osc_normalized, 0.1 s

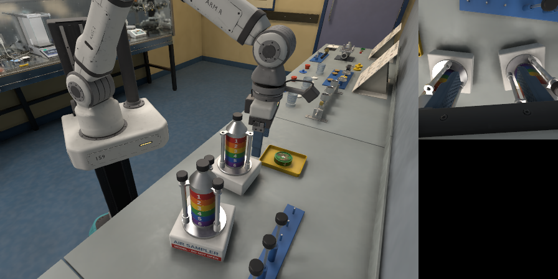R 541 309 280, -1 1 -100, 59 -81 -1, 82. Base. Camera 896 -47 613, -72 42 -56, 51 86 0

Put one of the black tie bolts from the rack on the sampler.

[0.150, -0.049, -0.046, -0.002, -0.001, 0.029, -0.48, 0.000, 0.000, 0.000]
